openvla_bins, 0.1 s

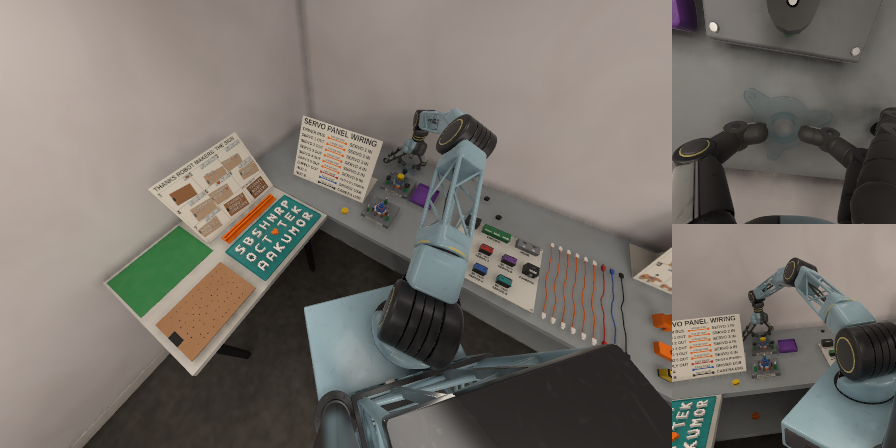R 405 -323 1252, 1 55 83, -88 -38 26, 36, tips 0 -32 158, 30 122 159, 0 28 160, -30 122 159. Base. Camera 872, 0 -56 -83

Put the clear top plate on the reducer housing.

128 124 123 128 128 128 35 128 128 128 128 126 129 128 128 128 128 126 129 128 128 128
